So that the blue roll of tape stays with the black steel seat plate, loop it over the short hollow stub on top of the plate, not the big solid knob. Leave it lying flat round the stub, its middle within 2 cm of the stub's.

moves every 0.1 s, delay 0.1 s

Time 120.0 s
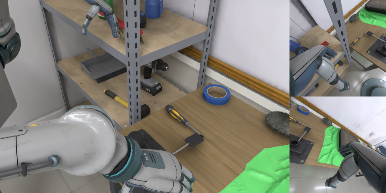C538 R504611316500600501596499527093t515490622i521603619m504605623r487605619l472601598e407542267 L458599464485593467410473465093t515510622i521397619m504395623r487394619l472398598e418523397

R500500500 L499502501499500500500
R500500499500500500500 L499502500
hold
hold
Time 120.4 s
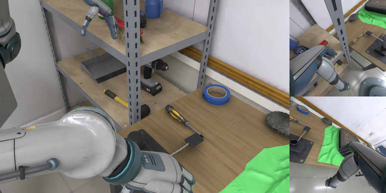C538 R504610316500600501596499527093t515490622i521603619m504605623r487605619l472601598e407542266 L458600464485593466410473465093t515510622i521397619m504395623r487394619l472398598e418523397

hold
L496506494497501502500
L492513485493503504500
L491521475489505506500
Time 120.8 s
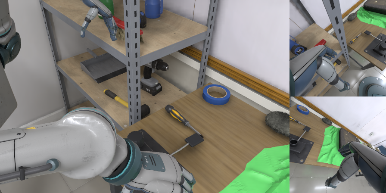C538 R504610316500600501596499527093t515490622i521603619m504605623r487605619l472601598e407542266 L456602461481591462411468468093t515510622i521397619m504395623r487394619l472398598e418523398

L492527468487506507500
L499531463488506507500
L507531460490505507500
L514530460493505505500e512509492
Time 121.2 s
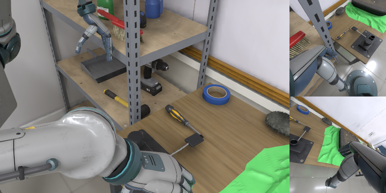C538 R504610316500600500596499527093t515490622i521603619m504605623r487605619l472601598e407542266 L456615445469580449413455483093t515510622i521397619m504395623r487394619l472398598e422525398

L518529461495504502500e507505496
L523527463497502499500e501499502
L527526466500501497500e498496507
L532525470504499495500e496496507
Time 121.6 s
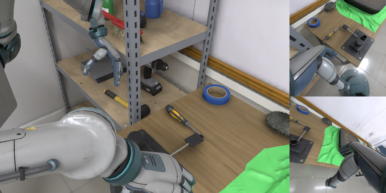C538 R504610316500600501596499527093t515490622i521603619m504605623r487605619l472601598e407542266 L465627429465577447412453489093t515510622i521397619m504395623r487394619l472398598e424526398

L537523474507497492500e497497507
L539519482510495490500e498497508
L540515490512494490500e500497510
L542511498513492490500e503497513
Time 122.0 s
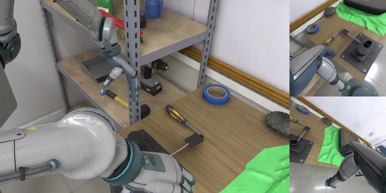C538 R504611316500600501596499527093t515490622i521603619m504605623r487605619l472601598e407542266 L482637420477587457409465479093t515510622i521397619m504395623r487394619l472398598e424525401

L543508505514491489500e507501509
L543506511514491490500e512505507
L544505516514491491500e516508506
L547504519514490491500e520513499
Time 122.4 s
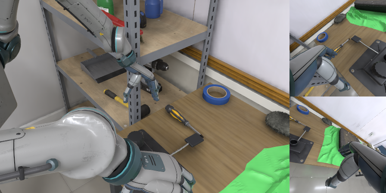C538 R504610316500600501596499527093t515490622i521603619m504605623r487605619l472601598e407542266 L501640425493596473409483462093t515510622i521397619m504395623r487394619l472398598e430527405

L548505522514490491500
L548504522513491492500
L548504521513491493500e525520504
L549503522512490493500e524515527
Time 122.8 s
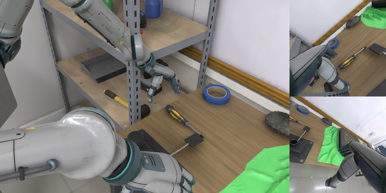C538 R504610316500600501596499527093t515490622i521603619m504605623r487605619l472601598e407542266 L521643434506600492414501449093t515510622i521397619m504395623r487394619l472398598e440535405

L549502524511490493500
L549501526511490494500
L548501524511490495500
L548500525511490495500
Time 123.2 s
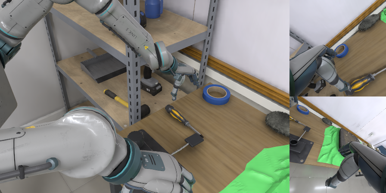C538 R504610316501600501596499527093t515490622i521603619m504605623r487605619l472601598e407542266 L541645445513599509423516438093t515510622i521397619m504395623r487394619l472398598e451545415

L548500525511491495500
L545501526511491496500e523544513
L540503524510491497500
L530509519507493497500
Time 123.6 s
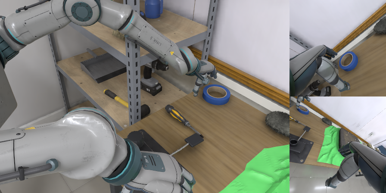C538 R504610316501600501596499527093t515490622i521603619m504605623r487605619l472601598e407542266 L560646456515596525433528432093t515510622i521397619m504395623r487394619l472398598e461564421

L519514510504496498500
L510509505503498498500
hold
hold
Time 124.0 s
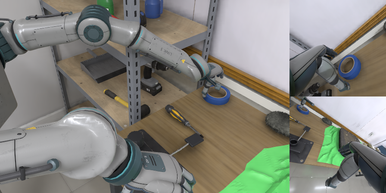C538 R504610316500600501596499527093t515490622i521603619m504605623r487605619l472601598e407542266 L565650459515594529436532430093t515510622i521397619m504395623r487394619l472398598e463574422

hold
hold
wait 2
Li501500500r500507502l500501501
Li502500500m501500500r500531502l501516506
